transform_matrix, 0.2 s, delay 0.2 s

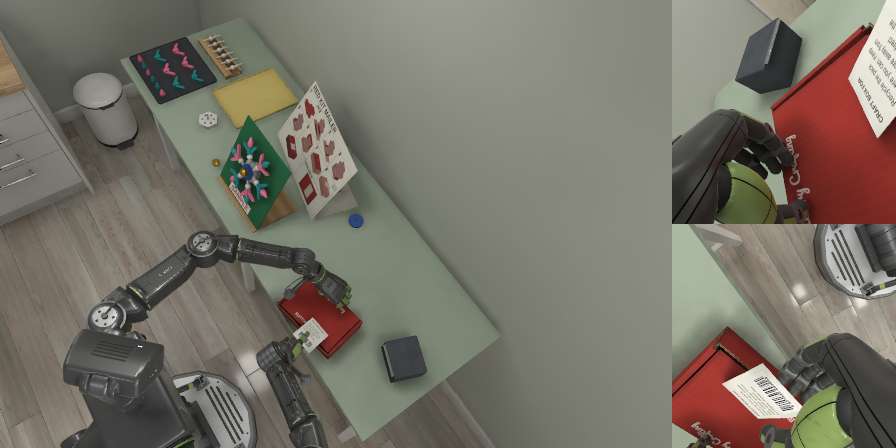R 466 -70 1006, 83 29 -47, -45 -13 -88, 36, tips 15 22 124, 21 74 125, 4 72 125, -12 72 122, -28 74 110. L 635 7 940, 21 3 -98, -33 94 -4, 34, tips 16 -22 124, 21 -71 125, 4 -71 125, -12 -71 122, -28 -73 109. Base. Camera 224 -346 2444, 34 34 -88, 82 -57 10
right matrix: 0.315 -0.452 0.834 0.466 -0.949 -0.129 0.289 -0.070 -0.023 -0.883 -0.470 1.006; gripper: 0.036; thumb: 0.015 0.022 0.124; index: 0.021 0.074 0.125; middle: 0.004 0.072 0.125; ring: -0.012 0.072 0.122; little: -0.028 0.074 0.110
left matrix: -0.920 -0.332 0.207 0.635 -0.333 0.942 0.030 0.007 -0.205 -0.041 -0.978 0.940; gripper: 0.034; thumb: 0.016 -0.022 0.124; index: 0.021 -0.071 0.125; middle: 0.004 -0.071 0.125; ring: -0.012 -0.071 0.122; little: -0.028 -0.073 0.109
base: 0.000 0.000 0.000

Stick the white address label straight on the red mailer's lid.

right matrix: 0.315 -0.453 0.834 0.449 -0.949 -0.130 0.287 -0.096 -0.022 -0.882 -0.471 1.024; gripper: 0.041; thumb: 0.015 0.020 0.125; index: 0.021 0.078 0.125; middle: 0.004 0.075 0.126; ring: -0.012 0.075 0.122; little: -0.028 0.077 0.110
left matrix: -0.921 -0.330 0.207 0.636 -0.332 0.943 0.028 0.008 -0.205 -0.043 -0.978 0.934; gripper: 0.035; thumb: 0.012 -0.021 0.124; index: 0.021 -0.071 0.126; ring: -0.013 -0.071 0.122; little: -0.027 -0.073 0.109
